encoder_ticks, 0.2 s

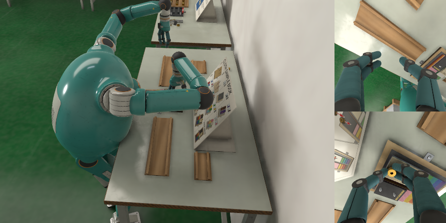R joints 101 37 -68 110 88 -94 -92, 395 6 909, 0 1 -100, -99 -11 0, 9, tips 0 -13 145, 12 12 146, -12 15 146. L joints 80 89 -35 102 -79 109 -46, 450 380 1043, 0 0 -100, 13 -99 0, 40, tips 0 29 145, 12 -28 146, -12 -28 146. Torso joints 430. Base. Camera -58 -1113 1813, 26 72 -64, 94 -33 1
3198,2467,1279,3297,3049,974,996,9,0,-13,145,12,12,146,-12,15,146,2955,3063,1648,3211,1154,3286,1526,40,0,29,145,12,-28,146,-12,-28,146,430,0,0,2048

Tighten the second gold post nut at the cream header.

3191,2468,1289,3299,3049,968,1285,0,0,-4,141,12,6,144,-12,6,144,2955,3063,1648,3211,1154,3286,1526,40,0,29,146,12,-27,146,-12,-28,146,430,0,0,2048
